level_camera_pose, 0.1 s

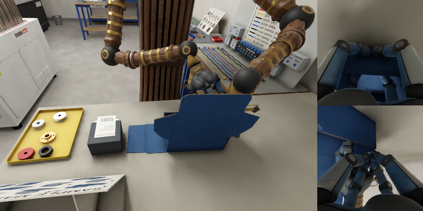R 284 435 521, 50 71 -49, 85 -50 15, 4, tips 0 -12 181, 10 0 181, 0 11 182, -10 0 181. L 296 519 446, -1 100 6, 77 5 -63, 16, tips 0 20 171, 16 4 168, -4 -16 169, -17 -4 170. Base. Camera 549, 4 64 76, 100 -6 0
R571609380550571451585450515004t500500500i500500500m500500500r500500500 L574630362499600506577505437016t500500500i500500500m500500500r500500500 B500500500

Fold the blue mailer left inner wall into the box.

R572611380550571451585450515000t500507496i491500495m500490495r509500496 L575632362500600507578505437001t500497499i494496497m504508495r509504495
